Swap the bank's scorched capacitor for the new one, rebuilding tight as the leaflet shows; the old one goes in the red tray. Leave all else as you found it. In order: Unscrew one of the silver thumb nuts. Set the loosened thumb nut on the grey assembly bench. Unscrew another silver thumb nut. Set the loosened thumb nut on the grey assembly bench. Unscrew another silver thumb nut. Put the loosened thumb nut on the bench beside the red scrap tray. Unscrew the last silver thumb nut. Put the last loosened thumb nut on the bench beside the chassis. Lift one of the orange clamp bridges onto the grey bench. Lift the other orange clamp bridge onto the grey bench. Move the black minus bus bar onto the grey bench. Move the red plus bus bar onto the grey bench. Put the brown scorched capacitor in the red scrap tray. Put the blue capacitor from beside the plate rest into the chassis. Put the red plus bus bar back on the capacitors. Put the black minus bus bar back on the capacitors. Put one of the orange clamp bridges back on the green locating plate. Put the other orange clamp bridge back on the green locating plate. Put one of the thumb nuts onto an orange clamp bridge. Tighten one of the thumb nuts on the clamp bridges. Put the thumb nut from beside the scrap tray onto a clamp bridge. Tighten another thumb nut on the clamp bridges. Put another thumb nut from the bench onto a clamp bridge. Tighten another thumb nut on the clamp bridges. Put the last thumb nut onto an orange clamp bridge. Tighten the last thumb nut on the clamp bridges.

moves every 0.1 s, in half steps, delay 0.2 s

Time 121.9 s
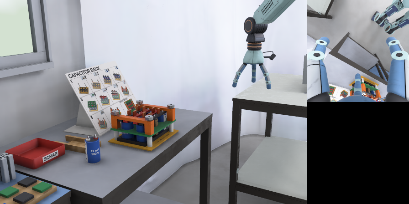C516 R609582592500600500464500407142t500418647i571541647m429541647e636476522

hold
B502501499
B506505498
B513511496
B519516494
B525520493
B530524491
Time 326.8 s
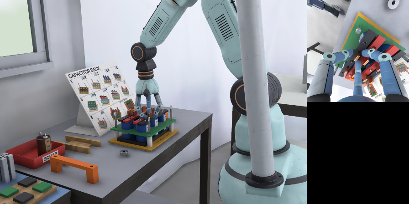C516 R494600545506600506413502550027t500477647i517510646m481512646e540480500

R500500500
R500486500i506502502
R500468500i505502501
R500448506500504500500i500501500
R500440519499510502500t500495500i502503499m494503501
R502456543499522502500t500484500i511507499m486508501
R503478569501538503500i511507499m487507500
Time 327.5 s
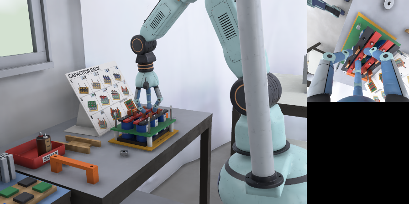C516 R494592546506600505415502552031t500477647i523512648m481512646e543478497

R503500592501556504500
R506514608501572504500
R506522615502580505500m498501500
R505522617502582505500
R506520615502582505500
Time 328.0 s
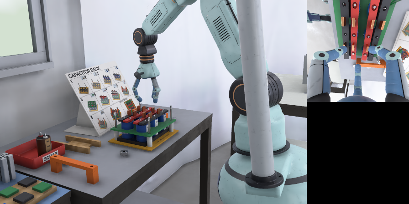C516 R495589569504600503450500587060t500461647i533519647m467519646e540482507

R507522617501582504500
R505522612501578504500
R504526608501576504500
R504540584501558503500
R504552561501538503500
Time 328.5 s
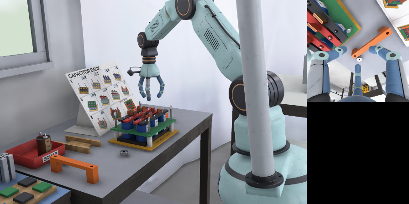C516 R496595600502600500525500597061t500461647i533519647m467519647e535498528

R501550534502520501500
R500540513502508501500
R499522502
hold
hold
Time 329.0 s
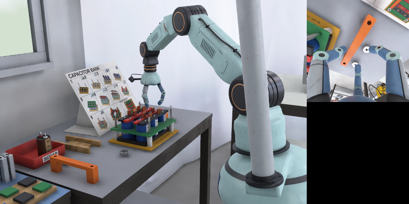C516 R496607612501600499549500587061t500461647i533519647m467519647e533512541

R498520499
R498540499
R498546499
R500540500
R501524498
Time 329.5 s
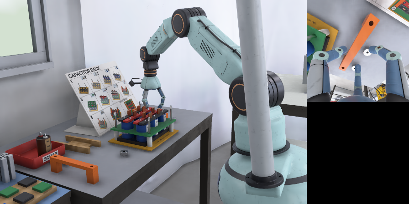C516 R496612612500600500549500587061t500461647i533519647m467519647e532513542

hold
hold
Rt500506500i496498500m504497500
hold
Rt500506500i496497500m504498500
Rt500506500i496497500m504498500
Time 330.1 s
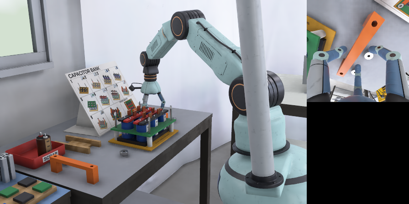C516 R496617612500600500549500587059t500462647i533519647m467519647e531516543

Rt500506500i496498500m504498500
Rt500501500i496498500m504498500
Ri496498500m504498500
Ri496498500m504498500
Ri496498500m504498500
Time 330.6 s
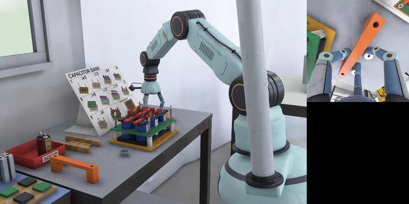C516 R496616612500600500549500587044t500471647i527515646m474515647e531516543

Ri496498500m504498500
Ri496498500m504498500
Ri496497500m504497500
Ri496497500m504497500
Ri496497500m504497500
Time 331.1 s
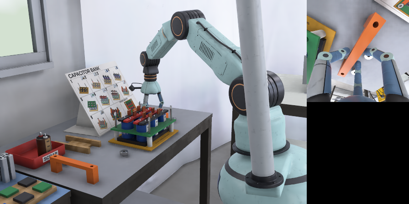C516 R496617612500600500549500587037t500469647i521512646m479512647e531516543

Ri496498500m504498500
Ri496498500m504498500
Ri495498500m505497500
Ri495497500m505497500
Ri495497500m505497500
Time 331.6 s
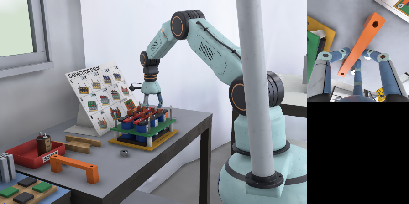C516 R496617612500600500549500587028t500469647i516509647m485509647e531516543

Ri495497500m500500499
Ri495497499
Ri494496499
Ri494496499m499500500
hold
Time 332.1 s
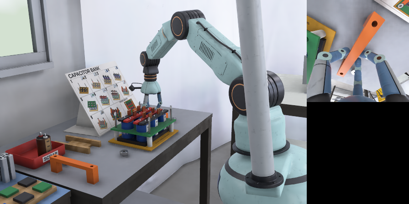C516 R496616612500600500549500587022t500468647i510507647m488507646e531516543

Rt500506498i495496496m504498498
Rt500510497i491493493m509495495
Rt500514496i487491490m513492493
Rt500513496m510494494
hold
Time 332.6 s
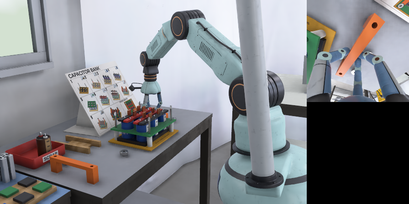C516 R496617612500600500549500587017t500469647i505506646m490506645e531516543

hold
R499482502
R500460500
R500432494
R502408484500498500500
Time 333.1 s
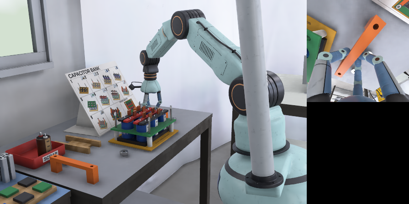C516 R496614612500600500549500587015t500470647i504506646m492505644e532515542

R505398462500496500500
R510404438500494500500
R511420415498494499500i490490493
R514436401498496499500
R513454409498496499500
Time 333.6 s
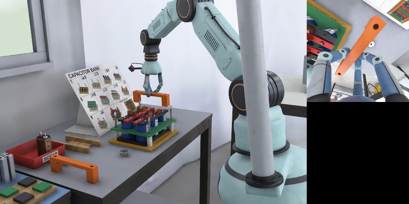C516 R497590601500600501546499589015t500470647i504506646m492505644e536500531

R510466425
R507490451
R503508473
R501510490
R501504498
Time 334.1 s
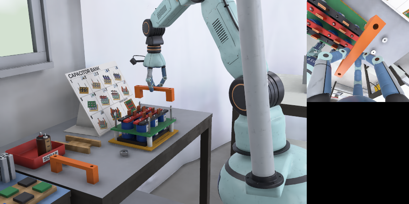C516 R501581581500600500544500590015t500470647i504506646m492505644e542485514

hold
hold
R504508499494500504500
R507516498492500510500
R506518500
R502518501i491489492
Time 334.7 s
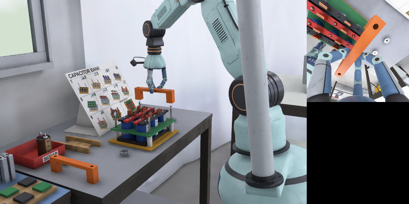C516 R501583581499600498544502590015t500470647i504506646m492505644e542485514

R498520499499500502500
R500518500
R503514499
R501510498
R498506499
